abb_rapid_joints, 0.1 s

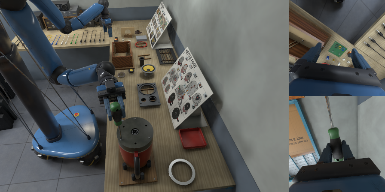R joints 46 9 110 -63 -58 51, 334 -716 379, -8 -99 -9, 100 -8 0, 33. L joints 12 18 97 0 -114 -3, 520 310 170, 0 0 -100, -16 99 0, 94. Torso joints 727. Base. Camera 280 -1103 841, 26 66 -70, 93 -37 0
T_ROB_R: MoveAbsJ [45.7,9.1,109.6,-62.6,-57.8,51.3], vmax, fine, tool0;
T_ROB_R: g_MoveTo 33.1;
T_ROB_L: MoveAbsJ [12.0,17.7,96.6,0.0,-114.4,-2.8], vmax, fine, tool0;
T_ROB_L: g_MoveTo 94.0;
Set_torso [726.5];
Set_base [0.0,0.0,0.0];

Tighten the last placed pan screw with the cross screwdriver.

T_ROB_R: MoveAbsJ [45.9,9.2,109.3,-62.5,-57.8,50.9], vmax, fine, tool0;
T_ROB_R: g_MoveTo 26.6;
T_ROB_L: MoveAbsJ [12.0,17.7,96.7,0.0,-114.4,-2.8], vmax, fine, tool0;
Set_base [0.1,-0.1,0.0];
